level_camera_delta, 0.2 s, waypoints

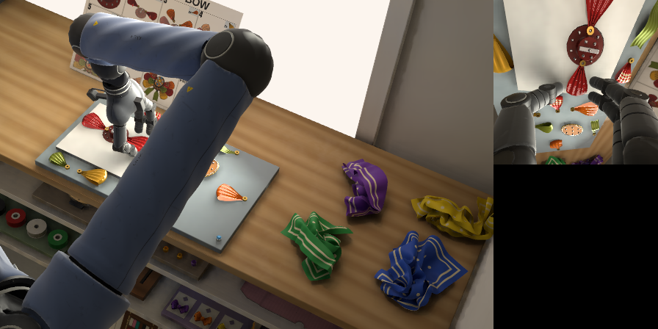R -148 1360 1334, 20 97 11, 34 -17 92, 45, tips 0 -33 176, 15 33 178, -15 35 178. Camera 1416, 6 73 68, 100 -8 0

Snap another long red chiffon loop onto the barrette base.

R500502499500500500513t500488501i500502500m500500500
